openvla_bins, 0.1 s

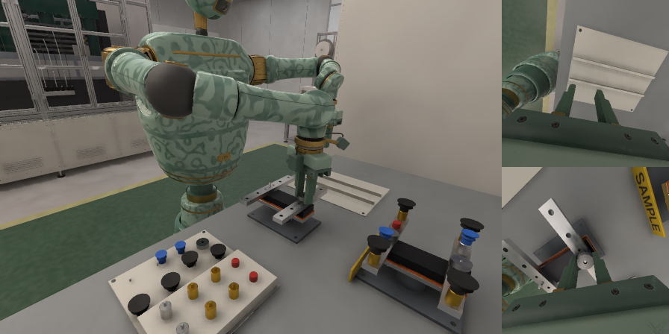R 133 72 602, -1 92 38, 44 35 -83, 27. L 251 -87 863, -2 92 38, 73 28 -63, 37. Base. Camera 393, 2 -92 -38

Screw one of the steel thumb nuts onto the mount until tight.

128 128 128 128 166 144 39 128 128 128 128 128 128 85 128 128 128
